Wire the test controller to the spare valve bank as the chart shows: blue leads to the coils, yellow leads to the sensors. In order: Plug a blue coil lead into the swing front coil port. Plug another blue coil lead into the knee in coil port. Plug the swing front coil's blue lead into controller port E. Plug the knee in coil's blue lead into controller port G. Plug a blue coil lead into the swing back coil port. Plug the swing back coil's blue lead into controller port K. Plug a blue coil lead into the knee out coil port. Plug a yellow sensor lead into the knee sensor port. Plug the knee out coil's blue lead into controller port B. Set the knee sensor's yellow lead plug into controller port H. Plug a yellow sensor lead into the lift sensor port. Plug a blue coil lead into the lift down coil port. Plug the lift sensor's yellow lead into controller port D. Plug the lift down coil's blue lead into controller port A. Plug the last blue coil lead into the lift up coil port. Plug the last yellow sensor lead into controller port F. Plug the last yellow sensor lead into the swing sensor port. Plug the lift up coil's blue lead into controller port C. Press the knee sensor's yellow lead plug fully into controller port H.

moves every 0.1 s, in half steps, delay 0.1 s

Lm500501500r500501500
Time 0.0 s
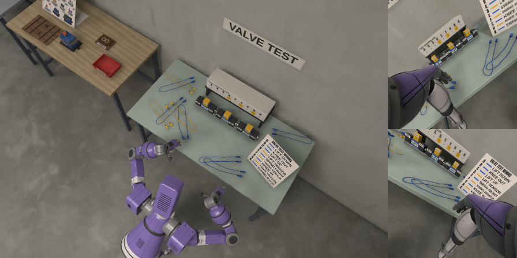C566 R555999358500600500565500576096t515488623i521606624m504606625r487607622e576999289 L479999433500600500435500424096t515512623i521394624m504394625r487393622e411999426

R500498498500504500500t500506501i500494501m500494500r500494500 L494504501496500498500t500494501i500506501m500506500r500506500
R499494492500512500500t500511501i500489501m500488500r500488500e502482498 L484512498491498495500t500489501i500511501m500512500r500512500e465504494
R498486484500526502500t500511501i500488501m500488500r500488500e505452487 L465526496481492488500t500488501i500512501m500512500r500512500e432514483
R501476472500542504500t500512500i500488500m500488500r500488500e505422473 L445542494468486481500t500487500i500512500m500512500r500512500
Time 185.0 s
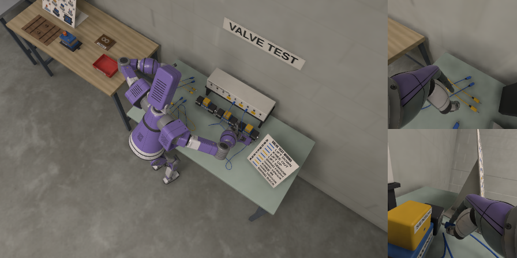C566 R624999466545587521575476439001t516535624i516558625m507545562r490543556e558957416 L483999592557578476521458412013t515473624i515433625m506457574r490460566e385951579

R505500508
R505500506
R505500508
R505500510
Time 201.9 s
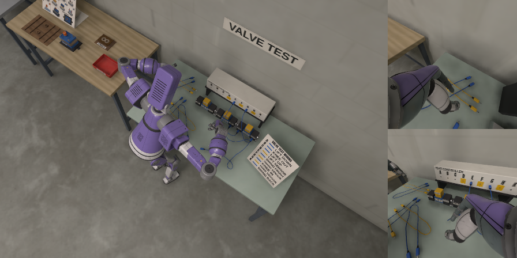C566 R544991475450585513551518584014t515527624i515567625m506544574r490540566e535939376 L483999592557578476521458412013t515473624i515433625m507457574r490460566e385951579

R500500500
hold
R500508496500498500500
R501520488502496498500
R499542474504490496500
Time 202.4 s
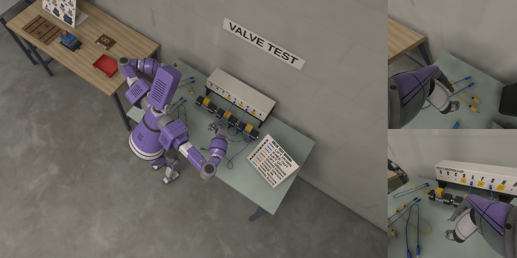C566 R544992474450585512550517585014t515527624i515567625m506544574r490540566e535939376 L483999592557578476521458412013t515473624i515433625m506457574r490460566e385951579

R498566458507482493500
R498586446509476491500
R500600442509474489500
R498606444511472489500
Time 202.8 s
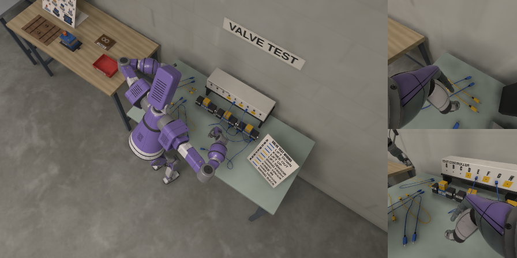C566 R544999465452587511539510591014t515527624i515567625m506544574r490540566e531938373 L483999592557578476521458412013t515473624i515433625m506457574r490460566e385951579

R496610444511472491500
R495602450509478491500
R494584464505484493500
R494562477504488496500
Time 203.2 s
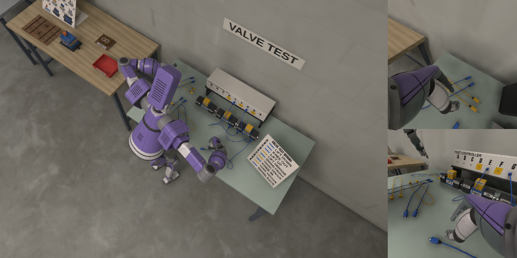C566 R543999454456589509524502597014t515527624i515567625m506544574r490540566e532941375 L483999592557578476521458412013t515473624i515433625m506457574r490460566e385951579

R491542487
R491524495
R496510498500498498500
hold
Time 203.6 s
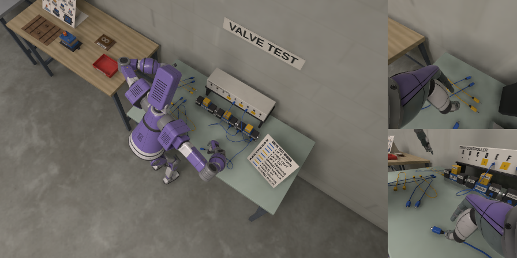C566 R542999452457590508520500598014t515527624i515567625m506544574r490540566e535944377 L483999592557578476521458412013t515473624i515433625m506457574r490460566e385951579

hold
R492506503
R483512506
R467526510
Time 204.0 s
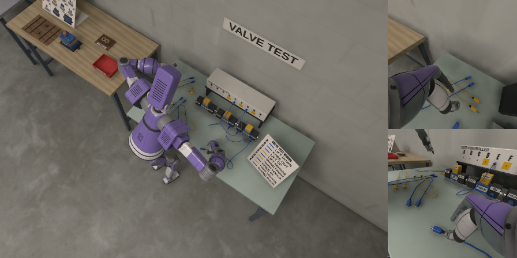C566 R541999452457590508519500598014t515527624i515567625m506544574r490540566e535944377 L483999592557578476521458412013t515473624i515433625m506457574r490460566e385951579

R459536510500502500500
R465540508
R478536504
R490528501
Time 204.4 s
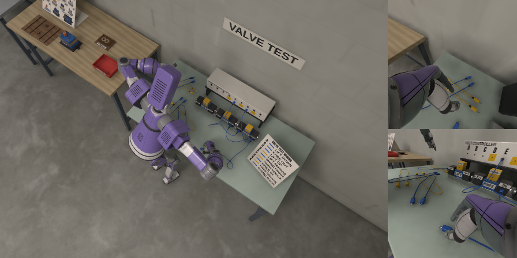C566 R534999454457590508520500598014t515527624i515567625m506544574r490540566e537947379 L483999592557578476521458412013t515473624i515433625m506457574r490460566e385951579

R494520499
hold
R500502500
hold
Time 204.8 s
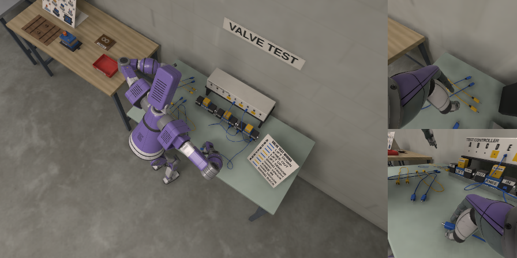C566 R533999454457590508520500598014t515527624i515567625m506544574r490540566e538949380 L483999592557578476521458412013t515473624i515433625m506457574r490460566e385951579

Rt500501500i500498500
Rt500503500
Rt500511498i501491498m500500498r500500498
Rt501519495i502483495m500500497r500500497
Rm500500497r500500497
Rt501515495i502485495m500500497r500500497
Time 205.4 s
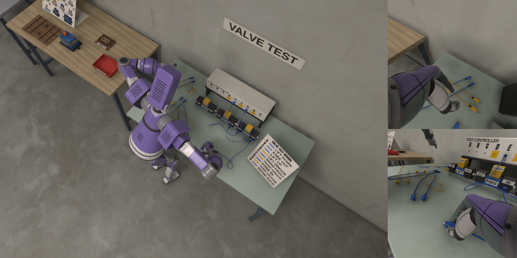C566 R533999454457590508520500598001t516535623i516560624m506544572r490540563e538949380 L483999592557578476521458412013t515473624i515433625m506457574r490460566e385951579

Rt502516494i503484494m500500497r500500497
R500498500t502517494i503483494m500500497
R500496500t502518493m500500497r500500497
R500488500i503483493m500500497
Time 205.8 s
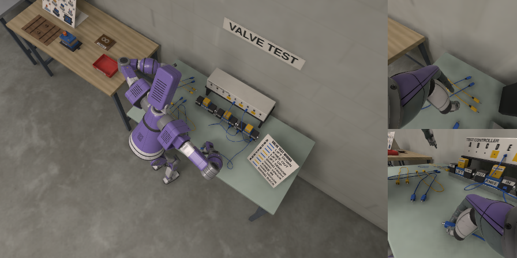C566 R533999454457590508520500598001t515535623i516559624m507544568r490540560e538949380 L483999592557578476521458412013t515473624i515433625m507457574r490460566e385951579

R500480500t502519493i503482493m500500497r500501497
R502468500
R506460497m500500497
R508456499m500501498r500501499
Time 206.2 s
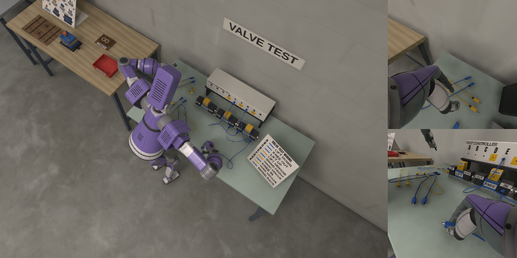C566 R533999454457590508520500598001t515536623i517559624m507544565r490541557e537947379 L483999592557578476521458412013t515473624i515433625m506457574r490460566e385951579

R508458499
R506464499
R504472500r500502499
R502486502
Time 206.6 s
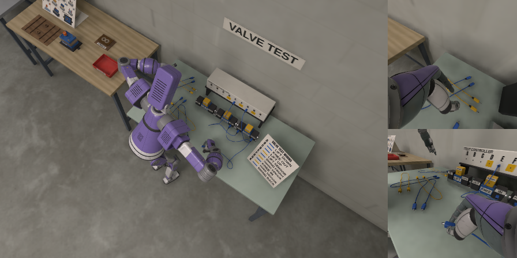C566 R534999454457590508520500598001t515536623i517559624m507545563r490542556e533942375 L483999592557578476521458412013t515473624i515433625m507457574r490460566e385951579

hold
R500500500
hold
hold
R504486502500504500500
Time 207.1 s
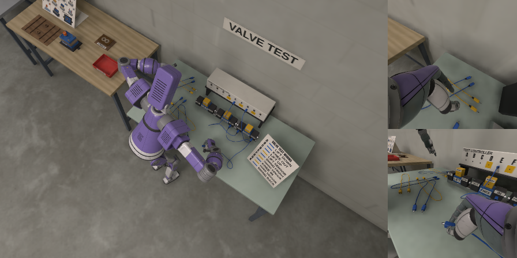C566 R535999454457590508520500598001t515536623i517559624m507545563r490544555e533941375 L483999592557578476521458412013t515473624i515433625m506457574r490460566e385951579

R512468503500508500500
R533448509498520500500e476486482
R556438514498536500500t503518493
R575438520498548502500
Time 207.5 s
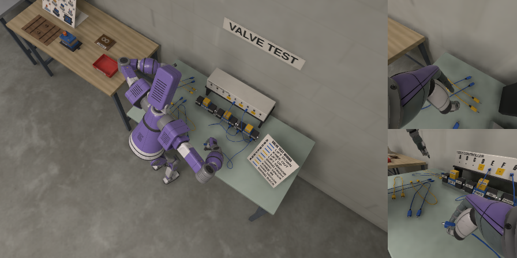C566 R539999455458590512530501595001t515536623i517559624m507545563r490544555e530939373 L483999592557578476521458412013t515473624i515433625m506457574r490460566e385951579

R583444525496556502500
R586450529496558502500
R582452532496556502500
R584458531498558502500
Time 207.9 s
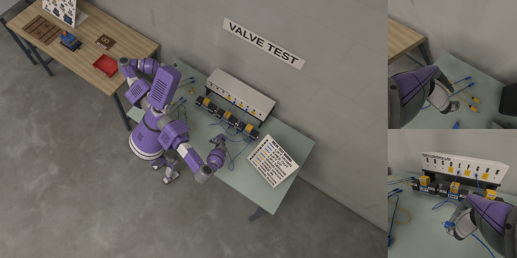C566 R557999461464590525564504577001t515536623i517559624m507545563r490544555e528936371 L483999592557578476521458412013t515473624i515433625m506457574r490460566e385951579

R586464529498562502500
R588470529498564502500
R586474531498562502500
R588476535498562502500
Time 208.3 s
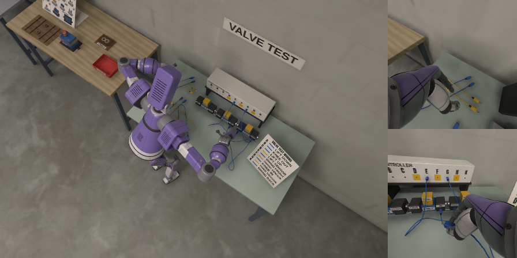C566 R575999468476590537590507543001t515536623i517559624m507545563r490544555e532938374 L483999592557578476521458412013t515473624i515433625m506457574r490460566e385951579

R594478536498564502500
R594484534498562504500
R594490532498562504500e557532566
R592494535498562504500
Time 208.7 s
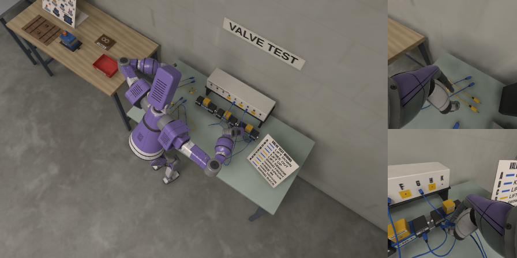C566 R595999475491590544599510500001t515536623i517559624m507545563r490544555e542945384 L483999592557578476521458412013t515473624i515433625m507457574r490460566e385951579

R592494537498562502500
R591504539498560504500t504518493
R595510546498558504500
R588518549498552504500e543522620
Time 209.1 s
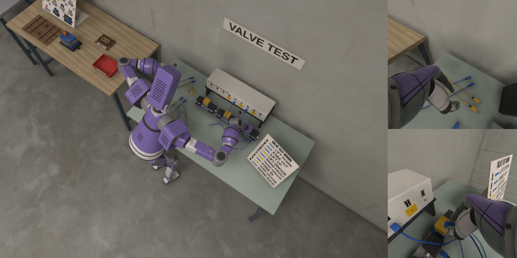C566 R615999483508589544590513458001t516536623i517559624m507545563r490544555e554951401 L483999592557578476521458412013t515473624i515433625m507457574r490460566e385951579

R578520552500544502500
R557518544500530500500
R536516534498516500500
R523508524
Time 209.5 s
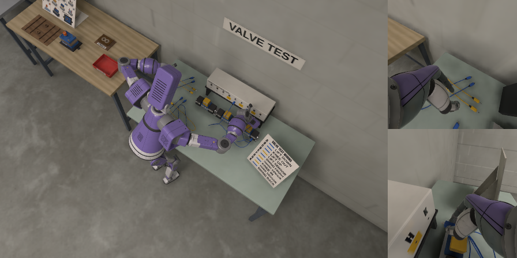C566 R630999493517590541575515436001t517536623i517559624m507545563r490544555e560955425 L483999592557578476521458412013t515473624i515433625m506457574r490460566e385951579

R516502518500502500500
R512498515
R507500513
R505500510
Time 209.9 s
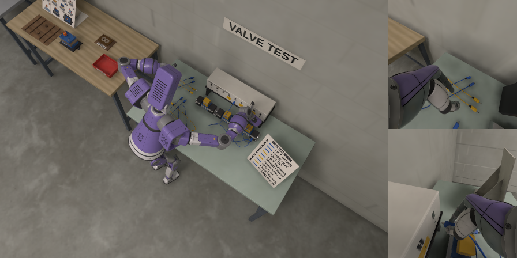C566 R633999496518590540574515434001t517536623i517559624m507545563r490544555e561956432 L483999592557578476521458412013t515473624i515433625m507457574r490460566e385951579

R503500508
R502500504
hold
hold
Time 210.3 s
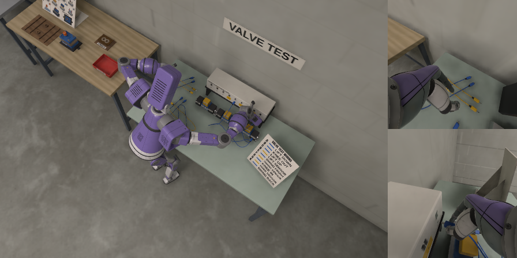C566 R634999498518590540574515434001t517536623i517559624m507545563r490544555e561956434 L483999592557578476521458412013t515473624i515433625m507457574r490460566e385951579

Rt502518493
hold
R502500502498494500500
R506500501498488500500
R506498503498488500500
R507498505
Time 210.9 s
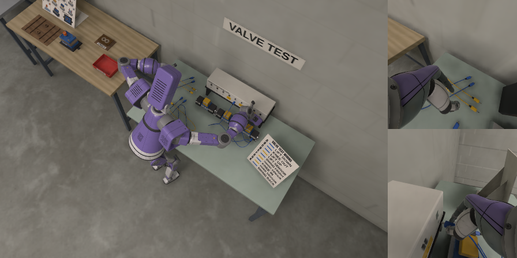C566 R634999498516590540577514437001t517536623i517559624m507545563r490544555e561956434 L483999592557578476521458412013t515473624i515433625m507457574r490460566e385951579

R507500507
R507500507500498500500
R507500507
R507498507
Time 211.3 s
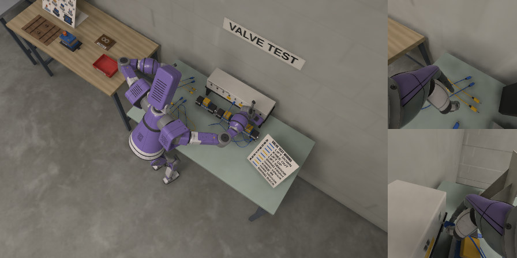C566 R636999499515590540579514440001t517536623i517559624m507545563r490544555e561956436 L483999592557578476521458412013t515473624i515433625m507457574r490460566e385951579

R505498506
R504498504
hold
hold
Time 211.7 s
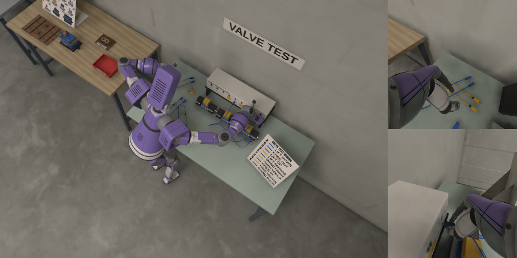C566 R637999500515590540579514440001t516536623i517559624m507545563r490544555e561956437 L483999591557578476521458412013t515473624i515433625m506457574r490460566e385951579

hold
R501500506500502500500t504520492i504478490
R501500508500504500500t504523491i504476489
R501500510500506500500t504525490i505474488
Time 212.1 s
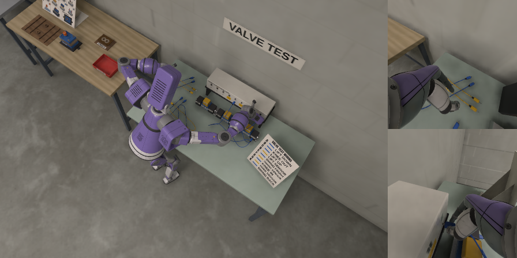C566 R637999500515590540578514440001t515536623i516559624m507545563r490544555e561956438 L483999591557578476521458412013t515473624i515433625m506457574r490460566e385951579

R501500512500506500500t505525490
R503500514
R506500515502504500500
R506502517
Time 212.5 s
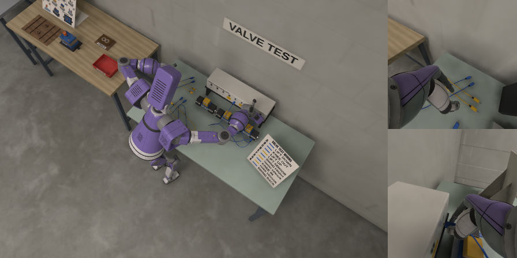C566 R637999501516591539576514436000t514537623i516559625m507545563r490544555e561956440 L483999591557578476521458412013t515473624i515433625m507457574r490460566e385951579

R506502517
hold
hold
Rt508523490i505473487
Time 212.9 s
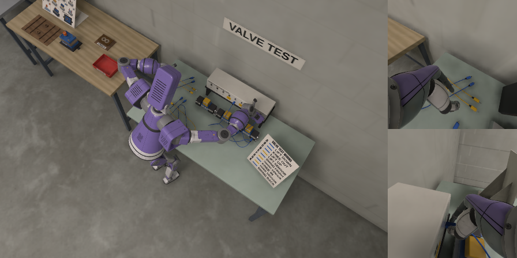C566 R638999502517591539575514435000t513537623i516560625m507545563r490544555e561956443 L483999591557578476521458412013t515473624i515433625m506457574r490460566e385951579

hold
L500498502
R501500508 L500486504
R500498502t506518493i504479491 L502468504
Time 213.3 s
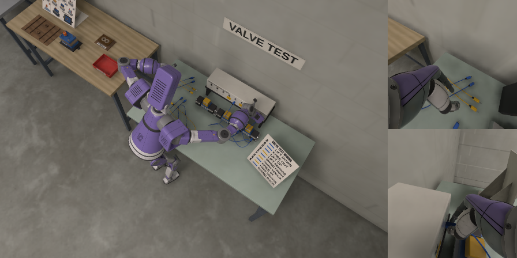C566 R638999502517591539575514435000t513537623i516559624m507545563r490544555e561956443 L483999591557578476521458412013t515473624i515433625m506457574r490460566e385951579

R502500500t502506498i501493498 L502448502
R502498498t499500500i500501500 L500434502
R502496498t499499500 L498444502
R498492496t500499500i500502500 L500464502
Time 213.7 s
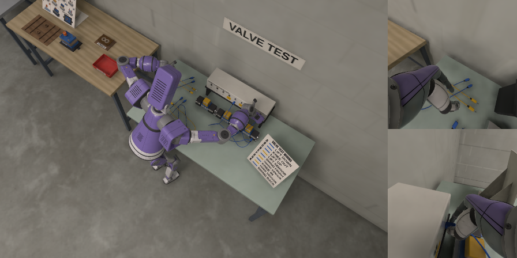C566 R638999501517590540575514436002t514535623i516560625m507545563r490544555e561956441 L483996592557578476521458412013t515473624i515433625m507457574r490460566e385947579

R487480489500498500500t500499500i499502500 L500482500
R476466478500494500500t501494500i500505500m500500502r500499502e505482451
R456444466504486502500t501493500i499505500m500501504r500498505e501472417
R437426456507476505500i500503500m500500505r500497506
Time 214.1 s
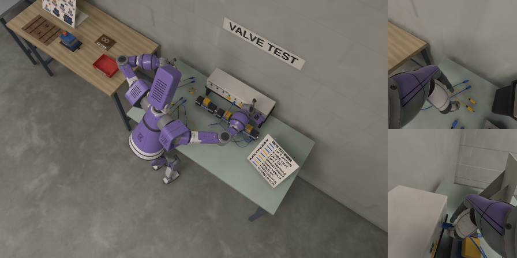C566 R635999499516590540576514437006t513533624i515563625m507545563r490543556e561954436 L483991592557578476521458412013t515473624i515433625m507457574r490460566e385946579

R425420454507468507500t501497501m500498507r500498507
R421428456507462509500i500500501m500498506r500499505
R420432462509460511500r500500504
R418428464509458511500m500500502r500500502
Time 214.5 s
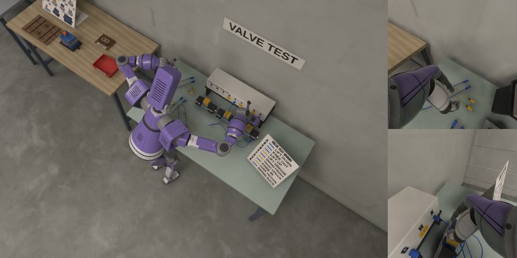C566 R621986491504589546587520455013t514527624i515567625m507543571r490540564e559948414 L482991592557578476521457412013t515473624i515433625m507457574r490460566e385946579

R418426466507456513500m499500502
R420426468505456514500
R420426470505456514500
R419428472505456514500
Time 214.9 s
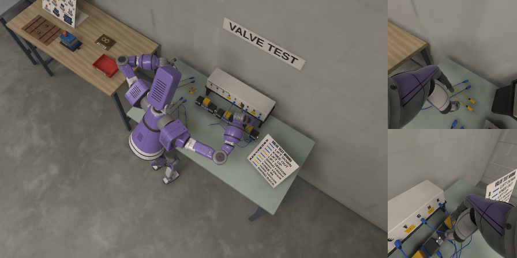C566 R603971483483585549594528484013t515527625i515567626m506543574r490540566e553943399 L483991592557578476521457412013t515473624i515433625m507457574r490460566e385946579

R419430472504456516500
R427436474504458516500
R437442478501462514500
R448452485501468510500
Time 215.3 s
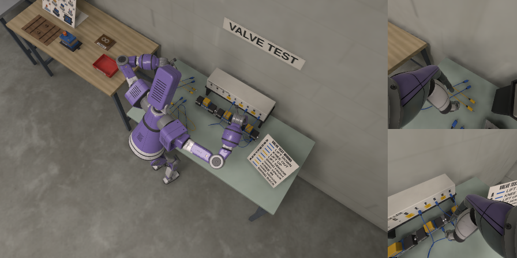C566 R585956477461581543592537513013t515527625i515567626m506543574r490540566e549939392 L482991592557578476521457412013t515473624i515433625m507457574r490460566e385946579

R463468492501478508500
R477482494501486506500
hold
R498498500
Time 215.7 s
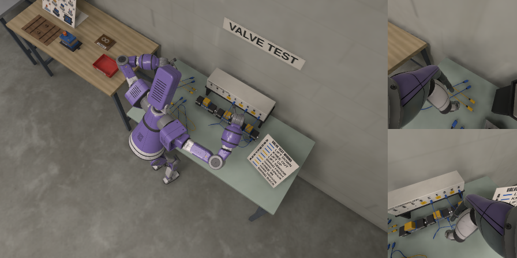C566 R577949475450579536586542528013t515527625i515567626m506543574r490540566e549938392 L483991592557578476521458412013t515473624i515433625m507457574r490460566e385946579

hold
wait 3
B500498500
B499496501
B499494501
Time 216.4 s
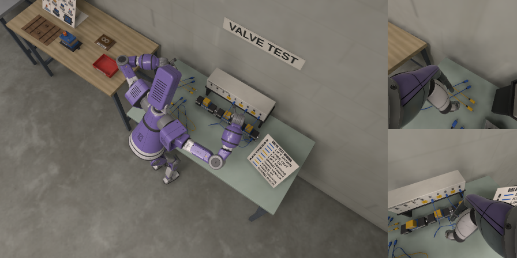C566 R576949475449579536586542529013t515527625i515567626m506543574r490540566e549938392 L483991592557578476521457412013t515473624i515433625m507457574r490460566e385946579

B499493502
B499492502
B498491502
B498489502
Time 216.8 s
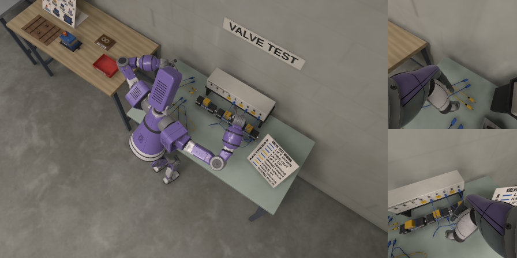C566 R578949473449579535586542529013t515527625i515567626m506543574r490540566e551938390 L483991589557578476521458412013t515473624i515433625m507457574r490460566e386946576

B498487503
B498486503
B498484503
B497483503
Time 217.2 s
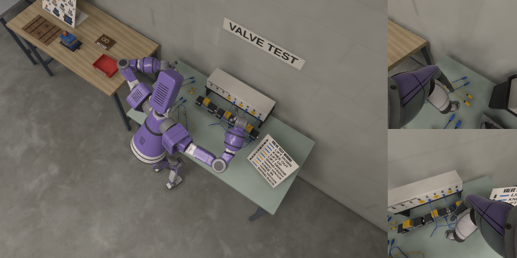C566 R580949469449579535586542530013t515527625i515567626m506543574r490540566e554938386 L485991585557578477522458412013t515473624i515433625m507457574r490460566e387946571

B497482504
B497480504
B497479505
R502500500 B497478505
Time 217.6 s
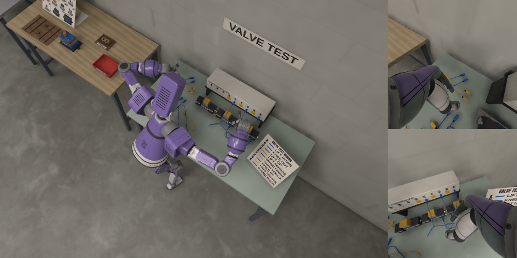C566 R584949464449579534585542531013t515527625i515567626m506543574r490540566e558938380 L488991579558578477523457412013t515473624i515433625m507457574r490460566e390946564

B496477505
B496475505
B496474506
B496472506
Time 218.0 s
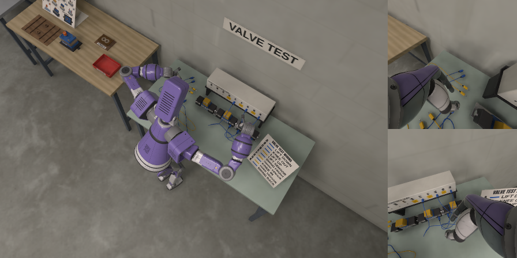C566 R589949457448579534585542532013t515527625i515567626m506543574r490540566e565938373 L491991571558578478524457413013t515473624i515433625m507457574r490460566e394946554

B496471506
B495471506
B495469507
B495468507
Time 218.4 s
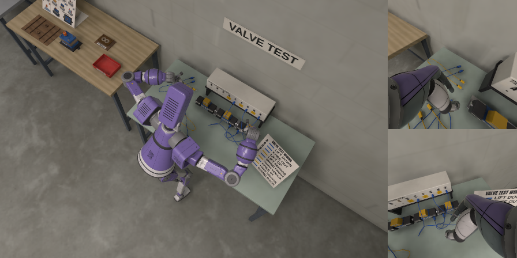C566 R596949449447579533584542533013t515527625i515567626m506543574r490540566e572938365 L495991561558578479526458413013t515473624i515433625m507457574r490460566e398946543

B495467507
B495467507
B495466507
B495465507
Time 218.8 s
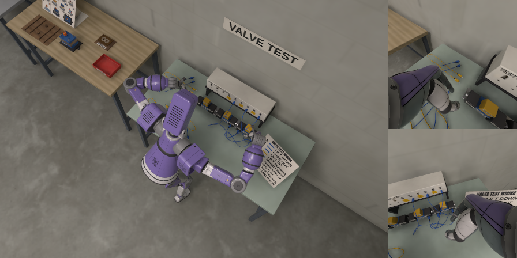C566 R603949440447579532583542535013t515527625i515567626m506543574r490540566e582938356 L500991550559578480528458414013t515473624i515433625m507457574r490460566e404946529

B494463508
B494463508
B494462508
B494461508
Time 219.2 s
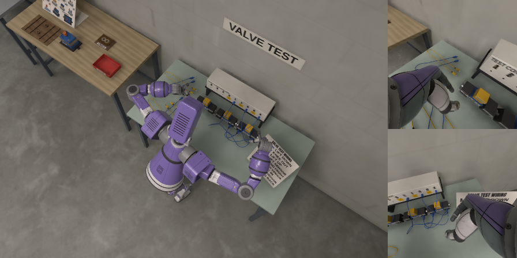C566 R611949430446579530583542537013t515527625i515567626m506543574r490540566e592938345 L506991538559578482530458414013t515473624i515433625m506457574r490460566e410946515

B494461508
B494460508
B494460509
B494459509
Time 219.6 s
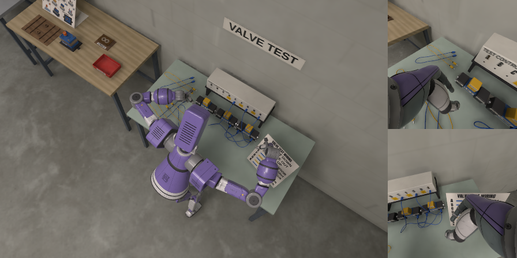C566 R620949420445579529582542539013t515527625i515567626m506543574r490540566e603938334 L513991525560578483532457415013t515473624i515433625m507457574r490460566e417946500

B494458509
B494458509
B494458509
B493457509
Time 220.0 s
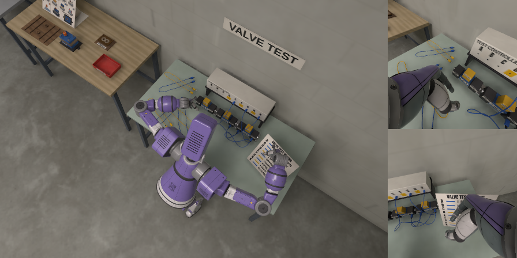C566 R630949409445579528581542541013t515527625i515567626m506543574r490540566e615938323 L520991511560578485534458416013t515473624i515433625m507457574r490460566e425946484

B493457509
B493457509
B494457509
B494457509
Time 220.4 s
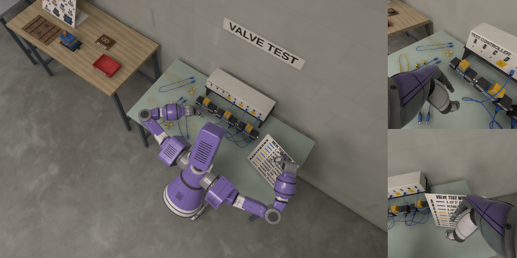C566 R641949398444579526580542543013t515527625i515567626m506543574r490540566e628938312 L528991497561578486536458417013t515473624i515433625m507457574r490460566e434946468

B494457509
B493457509
B493457509
B494458509
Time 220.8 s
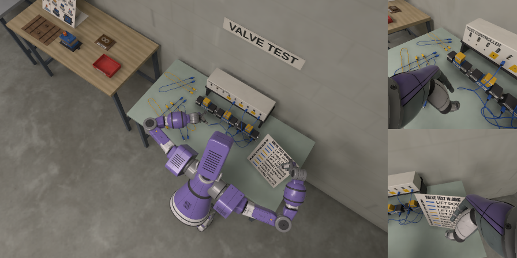C566 R652949388443579525578542545013t515527625i515567626m506543574r490540566e641938301 L536991484561578488538457418013t515473624i515433625m507457574r490460566e443946452

B494457509
B494457509
B493458509
B493459509
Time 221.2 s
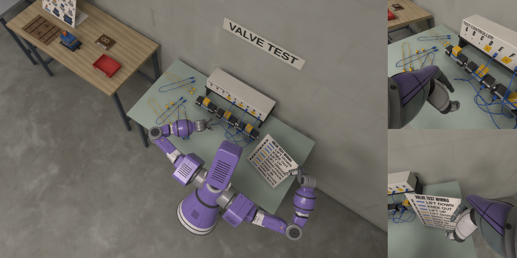C566 R663949378443579523577542547013t515527625i515567626m506543574r490540566e655938291 L545991471561578489540457419013t515473624i515433625m507457574r490460566e453946436

B494459509
B494459509
B494460508
B494461508
